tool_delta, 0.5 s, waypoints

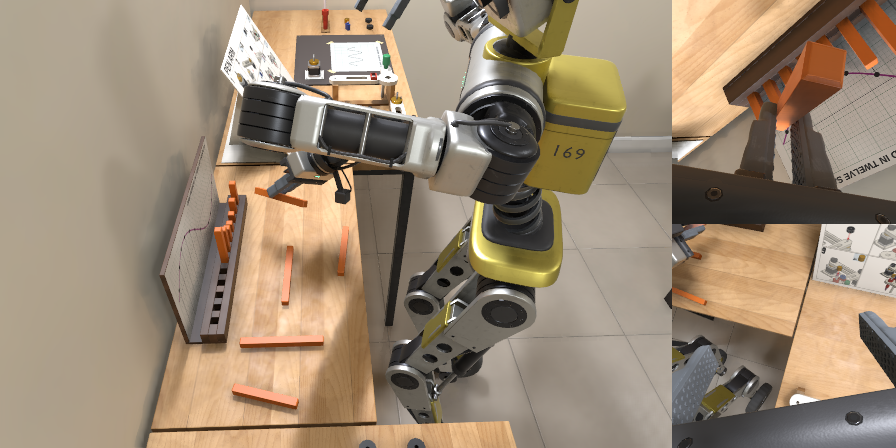R 85 392 1082, -51 82 -27, -47 0 88, 110. L -123 643 775, -73 67 7, -57 -55 -61, 13. Base. Camera 769, 0 69 72, 100 0 0

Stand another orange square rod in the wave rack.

R500500500 L530538497507502563487 B500500500
